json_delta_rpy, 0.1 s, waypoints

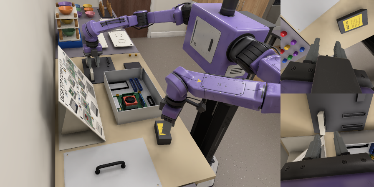R 601 -282 111, -1 1 -100, -99 -11 1, 34. L 400 300 171, 0 0 -100, -71 -70 0, 40. Base. Camera 702 753 740, -28 -73 -62, -95 30 8

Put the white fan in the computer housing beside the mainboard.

{"right": {"position": {"x": 14.9, "y": -20.0, "z": -0.2}, "rotation": {"roll": -0.4, "pitch": -0.3, "yaw": -5.5}}, "left": {"position": {"x": 0.1, "y": -0.5, "z": 0.5}, "rotation": {"roll": 0.1, "pitch": 0.1, "yaw": 0.2}}}
